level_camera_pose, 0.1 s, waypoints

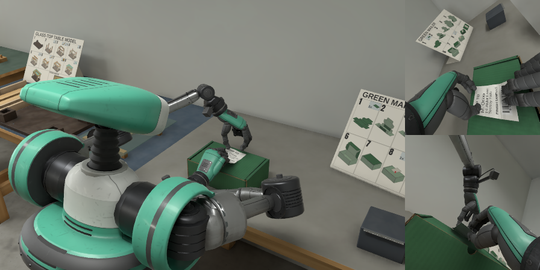R 51 724 1160, 53 41 74, 24 -91 33, 0, tips 14 40 123, 22 51 124, 5 49 125, -10 43 56, -22 42 51. L 101 719 1231, 0 100 0, -99 0 13, 33, tips 15 -23 124, 24 -71 125, 6 -71 125, -10 -40 66, -21 -39 60. Base. Camera 1629, -1 48 88, 100 2 0
R513681540553541574524409533000t500500500i500500500m500500500r500500500l500500500 L525680558500600500401500513033t500500500i500500500m500500500r500500500l500500500 B500500500

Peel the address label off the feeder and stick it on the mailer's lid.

Rt499513495i499495498m500493497r501499500l501499501 L525684557500600499401500513033r500500501
